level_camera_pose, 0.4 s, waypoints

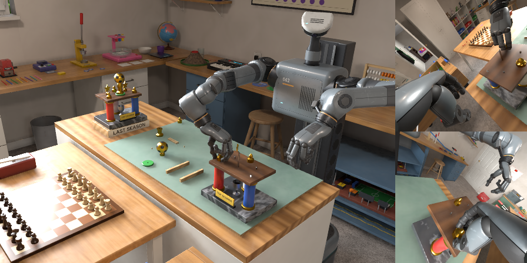R 96 622 1186, 3 100 -2, 92 -4 -39, 20, tips 17 27 124, 25 65 125, 6 62 125, -13 40 67. L 337 548 1019, 0 100 0, 89 0 47, 35, tips 17 -21 123, 26 -72 124, 6 -72 124, -13 -40 66. Base. Camera 799, 1 40 91, 100 -2 0
R524655547503600498592496461020t500500500i500500500m500500500r500500500 L584637505500600500589500547035t500500500i500500500m500500500r500500500 B500500500

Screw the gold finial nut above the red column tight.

R524656547502600498583497445003t501515496i499491498m500494498r500500497 Li500500501m500499500
